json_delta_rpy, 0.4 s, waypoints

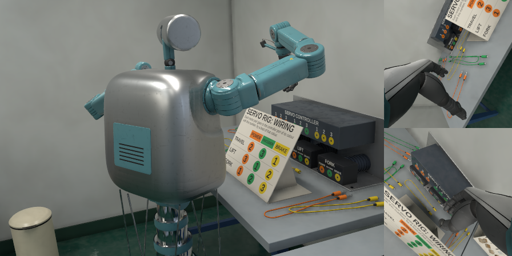R 503 -200 372, -37 17 -91, 83 -39 -41, 26, tips 16 28 123, 21 67 124, 4 71 124. L 438 382 262, 18 17 -97, -68 73 0, 96, tips 15 12 123, 21 -106 124, 4 -106 125. Base. Camera -916 -920 653, 73 63 -26, 63 -77 -7

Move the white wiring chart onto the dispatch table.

{"right": {"position": {"x": -33.5, "y": -1.7, "z": -69.5}, "rotation": {"roll": 2.3, "pitch": 5.7, "yaw": -5.9}, "grip": 0.38, "thumb": {"thumb_x": -1.3, "thumb_y": -6.9, "thumb_z": 0.8}, "index": {"index_x": 0.1, "index_y": 5.3, "index_z": 0.6}, "middle": {"middle_x": 0.0, "middle_y": 2.3, "middle_z": 0.5}}, "left": {"position": {"x": 0.0, "y": 0.1, "z": -0.2}}, "base": {"forward": 0.0, "left": 0.1, "turn_left": 0.0}}
